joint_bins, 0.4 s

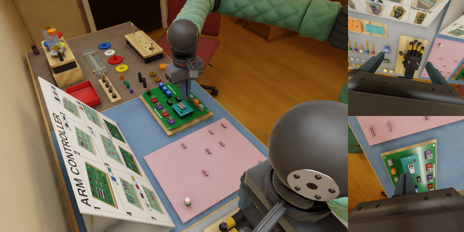R joints 92 65 -81 116 95 -99 -41, 674 -356 84, 0 0 -100, 100 4 0, 4. L joints 104 37 -83 93 -78 104 -122, 805 147 233, 0 0 -100, 0 -100 0, 110. Torso joints 455. Camera 975 213 628, -29 -65 -71, -89 46 -6

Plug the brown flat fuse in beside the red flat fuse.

126 157 128 130 127 129 99 1 128 128 128 127 128 128 128 255 126
